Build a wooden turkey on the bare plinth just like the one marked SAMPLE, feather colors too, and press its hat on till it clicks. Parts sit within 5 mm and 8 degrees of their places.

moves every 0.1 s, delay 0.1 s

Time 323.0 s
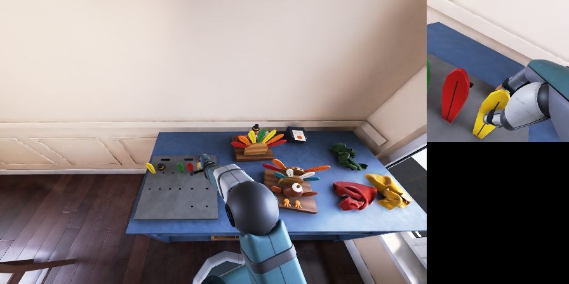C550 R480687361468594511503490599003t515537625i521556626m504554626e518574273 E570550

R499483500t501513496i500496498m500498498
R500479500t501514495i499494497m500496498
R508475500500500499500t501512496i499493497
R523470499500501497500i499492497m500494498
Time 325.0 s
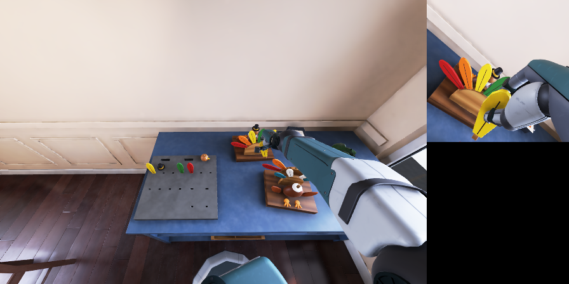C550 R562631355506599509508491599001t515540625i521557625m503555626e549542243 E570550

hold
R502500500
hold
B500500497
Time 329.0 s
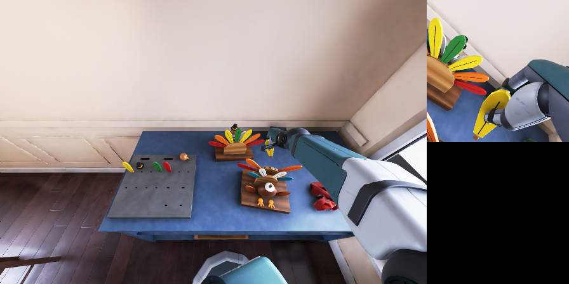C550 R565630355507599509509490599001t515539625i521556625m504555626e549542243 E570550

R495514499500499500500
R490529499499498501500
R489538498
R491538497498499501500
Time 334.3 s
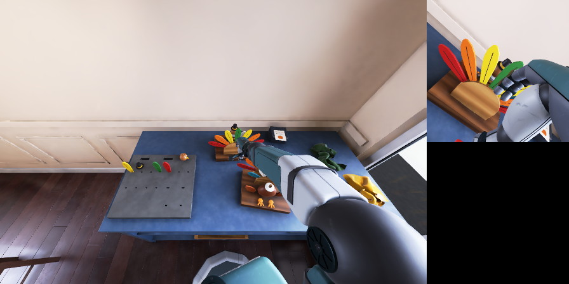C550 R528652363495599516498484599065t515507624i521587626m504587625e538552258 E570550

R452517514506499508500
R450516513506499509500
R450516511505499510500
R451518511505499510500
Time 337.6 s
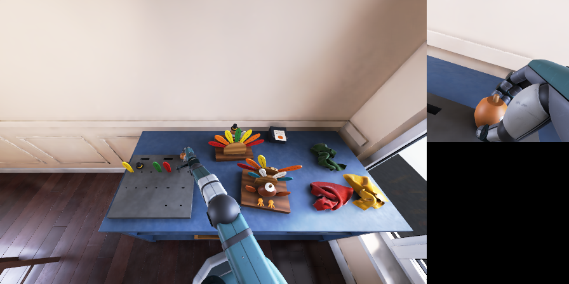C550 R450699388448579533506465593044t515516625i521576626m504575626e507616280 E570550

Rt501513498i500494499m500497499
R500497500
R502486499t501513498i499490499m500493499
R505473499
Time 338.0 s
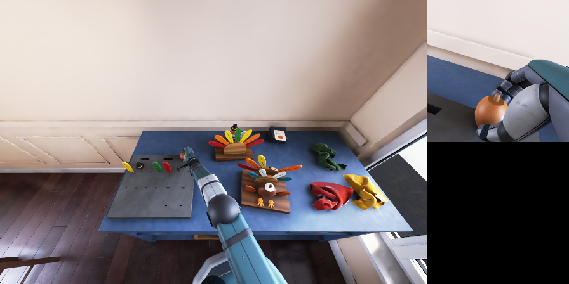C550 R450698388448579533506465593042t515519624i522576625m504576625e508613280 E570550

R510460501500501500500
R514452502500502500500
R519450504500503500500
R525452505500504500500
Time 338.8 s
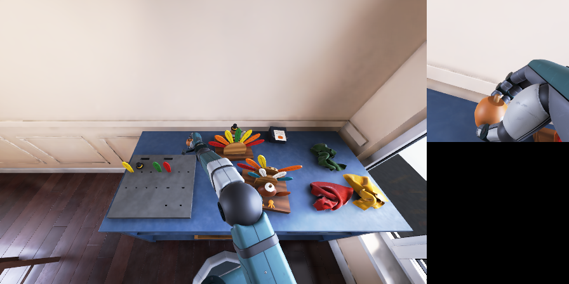C550 R469662392451579538515465592042t515518625i521575626m504575626e518582276 E570550

R540462510500506500500
R541466511500506500500
R543470511500506500500
R545473510500506500500
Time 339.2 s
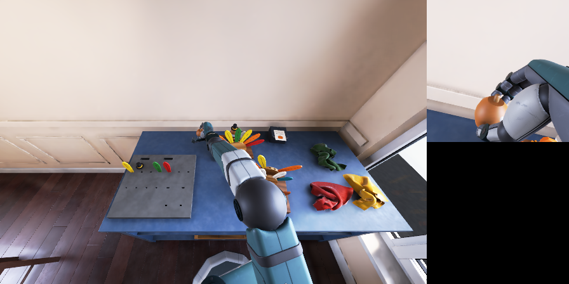C550 R486646397455579542523465591042t515518625i521575626m504575626e526572274 E570550

R546476510499507500500
R548477512500507500500
R551481513500507499500
R553484513500507499500t500514497
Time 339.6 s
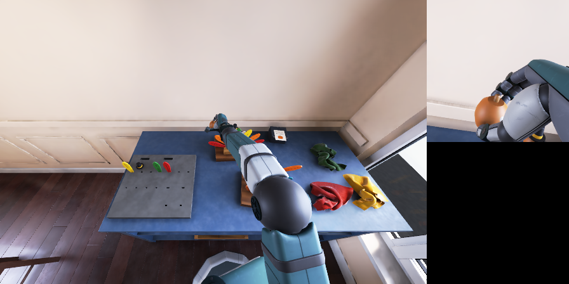C550 R506636402459579546532465588042t515518625i521575626m504575626e534569273 E570550

R553486514500508500500
R552488514500508500500
R553491512500507500500
R554492510500507500500
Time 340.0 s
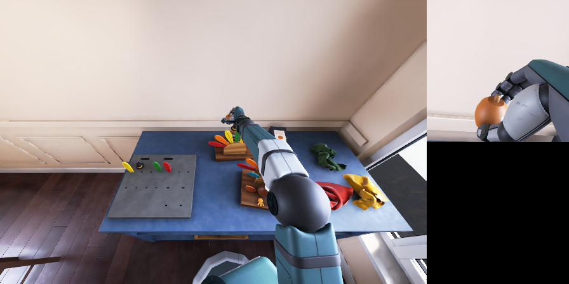C550 R528631408465579550542465584042t515518624i521575626m504575626e541570274 E570550

R552491510501507500500
R546491509501506500500
R529494505500504500500
R512497502
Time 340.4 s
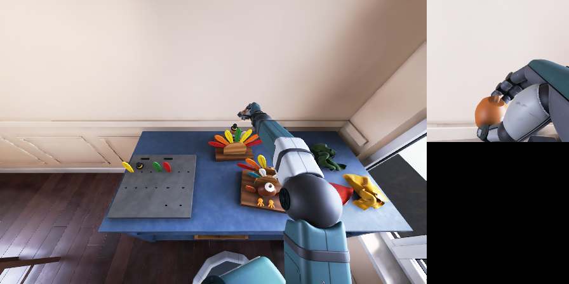C550 R549627412470579554550465579042t515518624i521575626m504575626e547572275 E570550

hold
hold
hold
R500500499 B500500491
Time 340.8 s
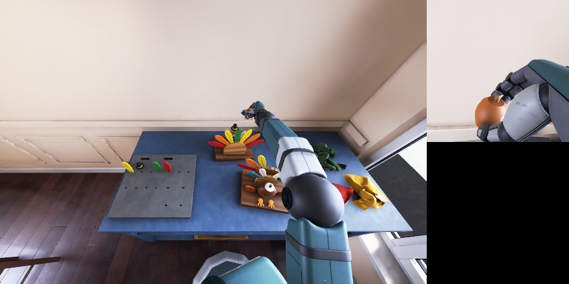C550 R550627412470579554550465579042t515518624i521575626m504575626e548573276 E570550

B500500475
R502499499 B500500458
R503499499 B500500445
B500500436
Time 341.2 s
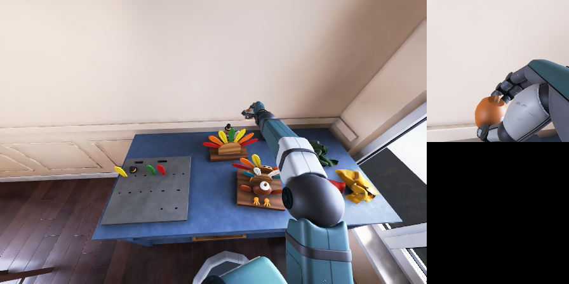C550 R550627412470579554550465579042t515518624i521575626m504575626e550572275 E570550

R501500500 B500500433
B500500436
B500500445
R499499499 B500500458
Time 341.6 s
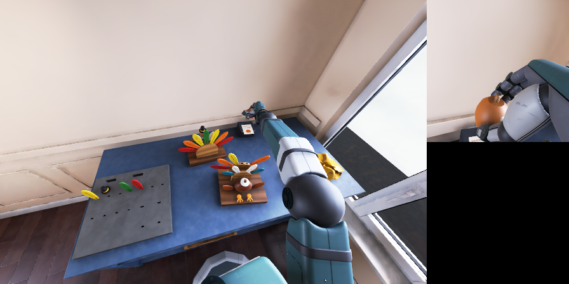C550 R550627412470579554550465579042t515518624i521575626m504575626e549573275 E570550

B500500473
R499499500 B499500489
R498500500 B495500500
B489500502
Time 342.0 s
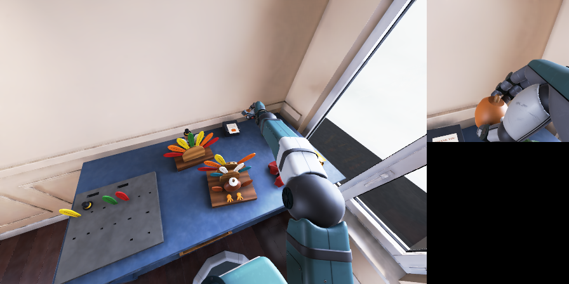C550 R549627412470579554550465579042t515518624i521575626m504575626e547573275 E570550

B481500502
B473500501
B466500501
B460500501
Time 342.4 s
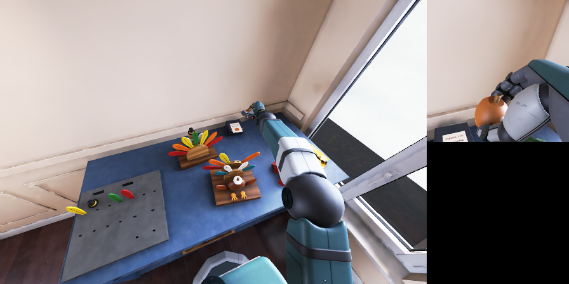C550 R549627412470579554550465579042t515518624i521575626m504575626e546573275 E570550

B454500501
B448500502
B443500502
B439500502
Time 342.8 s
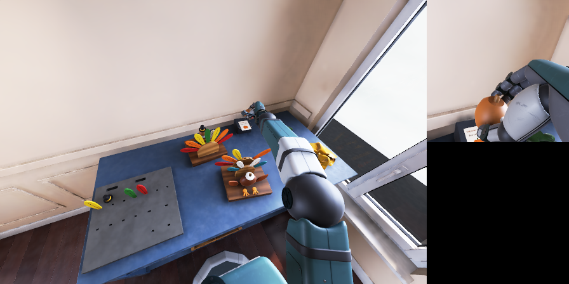C550 R549627412470579554550465579042t515518624i521575626m504575626e544573274 E570550

B436500502
B432500502
B429500502
B428500502
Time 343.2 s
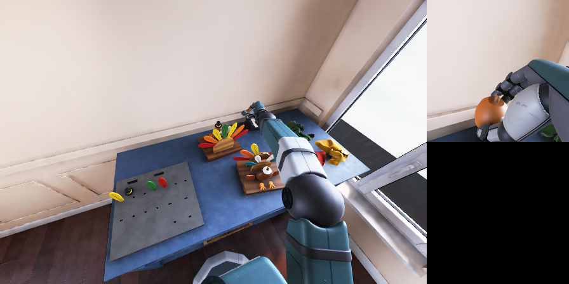C550 R549627412470579554550465579042t515518624i521575626m504575626e544573274 E570550

B427500502
B428500502
B428500502
B430500502
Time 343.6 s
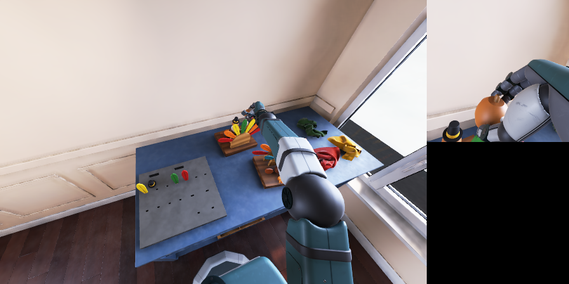C550 R550627412470579554550465579042t515518624i521575626m504575626e544573274 E570550

B432500502
B436500502
B439500501
B443500501
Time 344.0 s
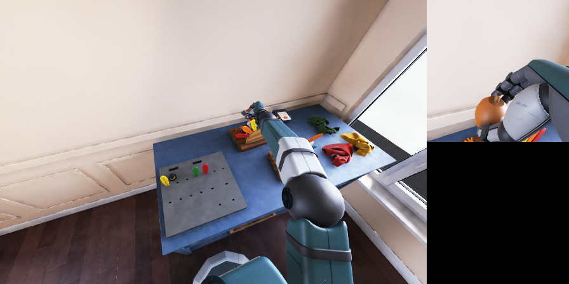C550 R550627412470579554550465579042t515518624i521575626m504575626e545573275 E570550

B448500501
B455500501
B461500501
B467500501
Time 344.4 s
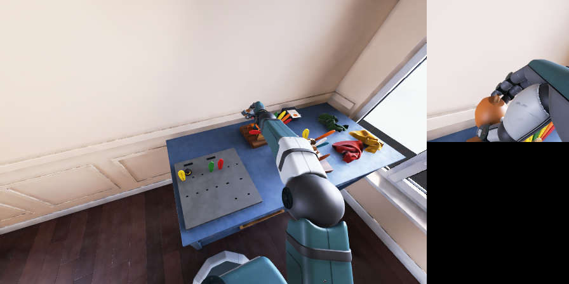C550 R550627412470579554550465579042t515518624i521575626m504575626e546573275 E570550

B474500501
B481500501
B489500500
B496500501
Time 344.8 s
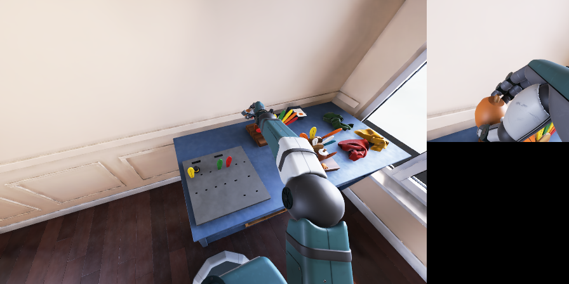C550 R550627412470579554550465579042t515518624i521575626m504575626e548573276 E570550

B501500510
Rt501513498m500494498 B503500526
R498499500 B504500543
R497499500 B506500557
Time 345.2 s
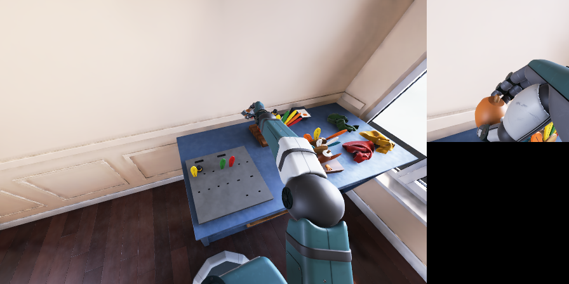C550 R549627412470579554550465579042t515518624i521575626m504575626e546573276 E570550

B507500564
R500500500 B507500566
B506500562
B505500554
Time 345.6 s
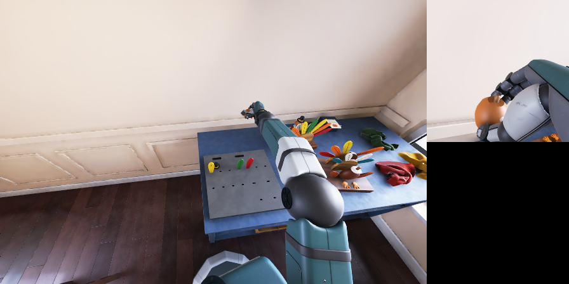C550 R549627412470579554550465579042t515518624i521575626m503574625e546573276 E570550

B504500540
R502500499 B502500523
hold
R502499499
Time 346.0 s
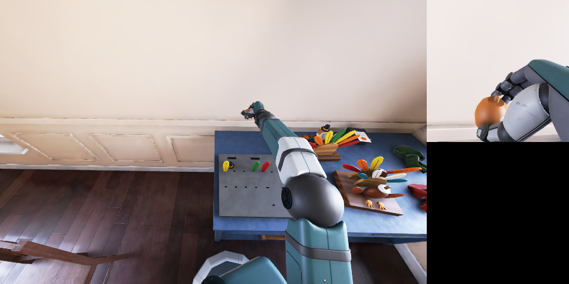C550 R549627412470579554550465579042t515518624i521575626m503574625e548573276 E570550

hold
hold
hold
hold
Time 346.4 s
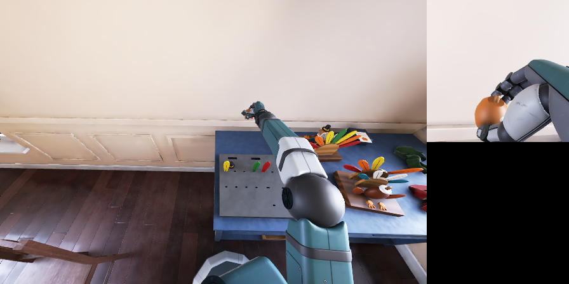C550 R550627412470579554550465579042t515518624i521575626m503574625e548572276 E570550

R519502489500503500500
R538504479500506500500
R548505474500507500500
R549508474500507500500
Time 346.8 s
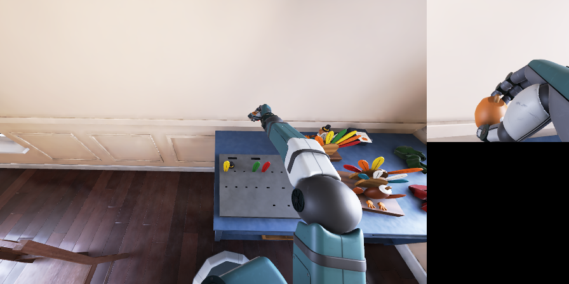C550 R563628405474579556555465575042t515518624i521575626m503574625e552567272 E570550

R549511475499507500500
R551511475499508500500
R551509475500508500500
R550508475500508499500
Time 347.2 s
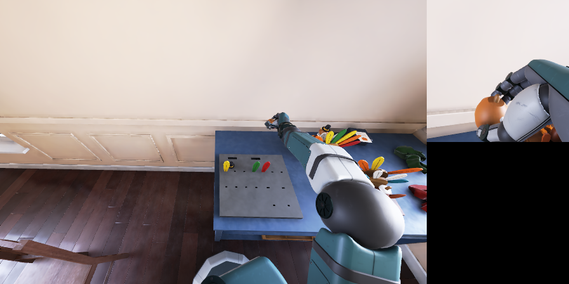C550 R584633395480579558564465569042t515518624i521575626m503574625e559563267 E570550

R550507474499508499500
R550507473499508500500
R551507474500508500500
R551506475500508500500
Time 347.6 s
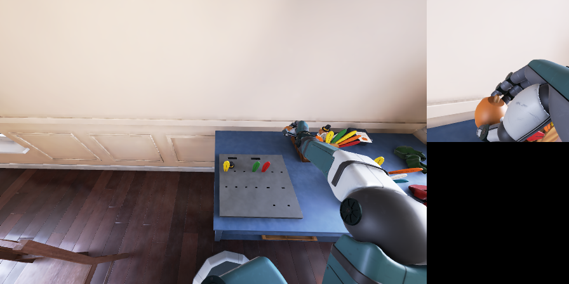C550 R608636383489579560572465559042t515518624i521575626m503574625e566561263 E570550

R551505475499508500500
R550504474499508500500
R549506474500508499500
R548509475500508499500
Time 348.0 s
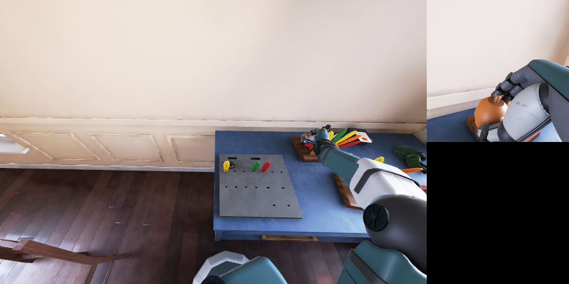C550 R627638373495579561578465552042t515518624i521575626m503574625e574561259 E570550

R548509474500508500500
R548507472500508500500
R548507471500508500500
R549507471500508500500
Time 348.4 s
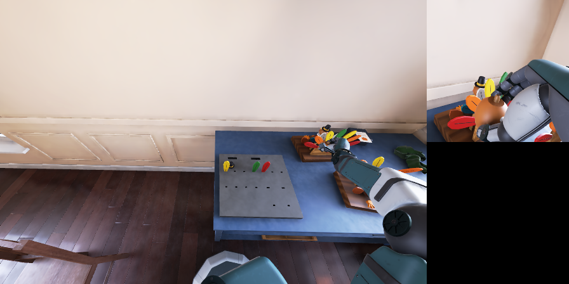C550 R650643361504579561585465540042t515518624i521575626m503574625e581563257 E570550

R550507472499508500500
R551506471499508499500
R552506470500508499500
R552506471500508500500
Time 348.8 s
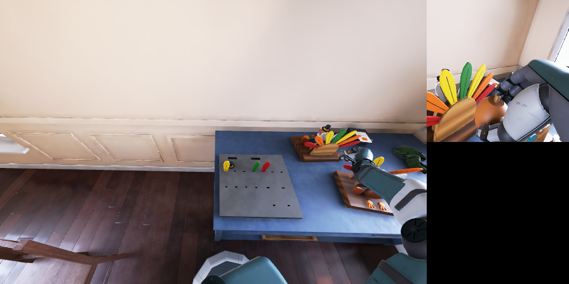C550 R669645350511580559588465532042t515518624i521575626m503574625e590566253 E570550

R551507473500508500500
R551508474500508500500
R550509473500508500500
R549510472500507499500
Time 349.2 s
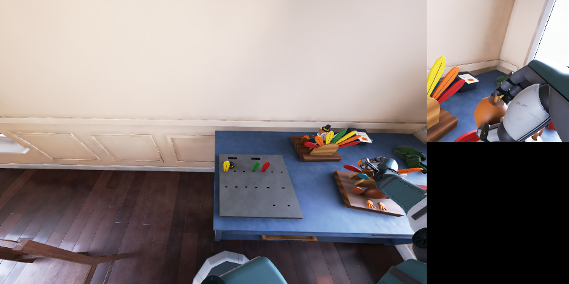C550 R691648339517580557591466521042t515518624i521575626m503574625e599574251 E570550

R548511472500507499500
R548512474500507499500
R547513475500506500500
R545515476500506500500
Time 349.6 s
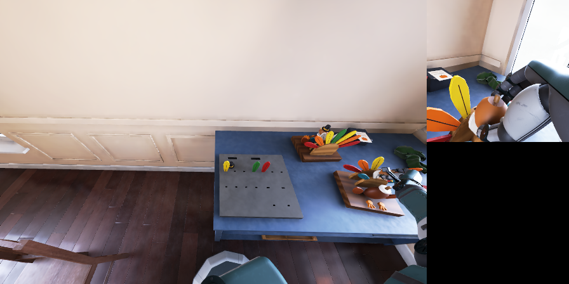C550 R711654329523580555593465512042t515518624i521575626m503574625e608585248 E570550

R536518480500505499500
R525519485500503499500
R513513492
hold
